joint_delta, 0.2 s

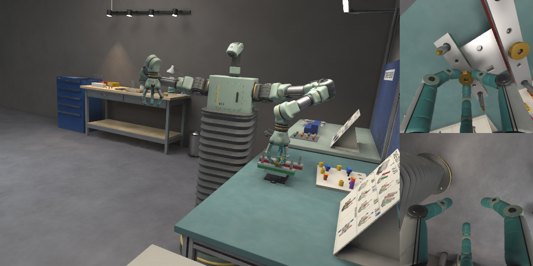R joints 122 88 -94 129 -127 143 -102, 283 -421 270, 0 0 -100, 1 -100 0, 63, tips 0 -39 147, 34 20 147, -34 20 147. L joints 112 58 -129 108 -107 79 -165, 455 353 100, 1 0 -100, -99 13 -1, 25, tips 0 20 146, 18 -10 146, -19 -10 146. Torso joints 406. Base. Camera 1818 453 513, -92 -33 -23, -36 93 7

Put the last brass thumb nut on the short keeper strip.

R500500500500500500500499t500499500i500500500m500500500 L506500501501503507498504t500503500i502499500m498499500 B500500500
